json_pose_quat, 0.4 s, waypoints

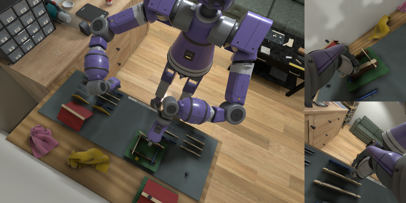R 314 -313 59, -7 1 -100, -99 9 7, 14, tips 15 32 124, 23 61 126, 7 61 125, -10 40 66. L 480 20 100, 6 1 -100, -100 1 -6, 0, tips 14 -39 124, 24 -52 126, 6 -54 125, -10 -42 57. Base. Camera 739 54 970, -46 -13 -88, -45 89 11
{"right": {"position": [0.314, -0.313, 0.059], "rotation": [0.021, 0.675, -0.737, -0.026], "gripper": 0.014, "thumb": [0.015, 0.032, 0.124], "index": [0.023, 0.061, 0.126], "middle": [0.007, 0.061, 0.125], "ring": [-0.010, 0.040, 0.066]}, "left": {"position": [0.480, 0.020, 0.100], "rotation": [0.022, -0.705, 0.709, -0.017], "gripper": 0.000, "thumb": [0.014, -0.039, 0.124], "index": [0.024, -0.052, 0.126], "middle": [0.006, -0.054, 0.125], "ring": [-0.010, -0.042, 0.057]}, "base": [0.000, 0.000, 0.000]}

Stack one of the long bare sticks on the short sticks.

{"right": {"position": [0.303, -0.328, 0.043], "rotation": [0.022, 0.708, -0.706, -0.025], "index": [0.024, 0.061, 0.126], "middle": [0.006, 0.061, 0.125]}, "left": {"position": [0.482, 0.020, 0.096], "rotation": [0.024, -0.708, 0.706, -0.024], "thumb": [0.017, -0.052, 0.119], "index": [0.022, -0.044, 0.123], "middle": [0.005, -0.048, 0.122], "ring": [-0.010, -0.042, 0.056]}}
